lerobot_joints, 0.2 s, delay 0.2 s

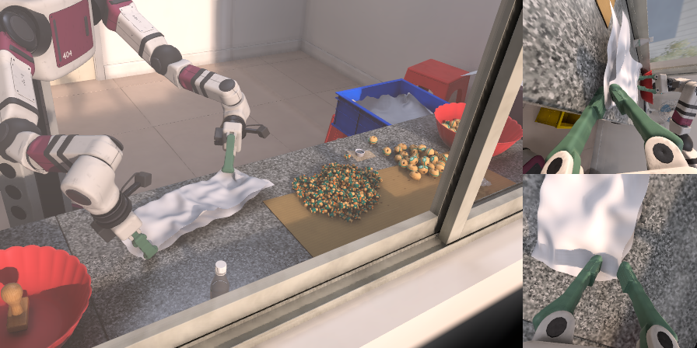R joints 36 54 62 72 -97 -62, 506 -471 769, 24 37 -90, 82 -57 -1, 26. L joints 62 -11 34 66 -58 17, 588 -161 768, 18 -92 -36, 7 -36 93, 1. Torso joints 595. Camera 845 -1125 1433, -15 82 -56, 97 23 8
{"right_j1.pos": 36.2, "right_j2.pos": 54.5, "right_j3.pos": 62.5, "right_j4.pos": 71.8, "right_j5.pos": -96.8, "right_j6.pos": -61.8, "right_grip.pos": 26, "left_j1.pos": 62.5, "left_j2.pos": -11.1, "left_j3.pos": 34.0, "left_j4.pos": 66.1, "left_j5.pos": -57.9, "left_j6.pos": 17.0, "left_grip.pos": 1, "t1.pos": 594.9}

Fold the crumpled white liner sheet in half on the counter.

{"right_j1.pos": 36.0, "right_j2.pos": 54.4, "right_j3.pos": 62.9, "right_j4.pos": 71.9, "right_j5.pos": -97.2, "right_j6.pos": -61.3, "right_grip.pos": 25, "left_j1.pos": 63.0, "left_j2.pos": -11.0, "left_j3.pos": 33.1, "left_j4.pos": 66.6, "left_j5.pos": -57.6, "left_j6.pos": 16.5, "left_grip.pos": 1, "t1.pos": 594.7}
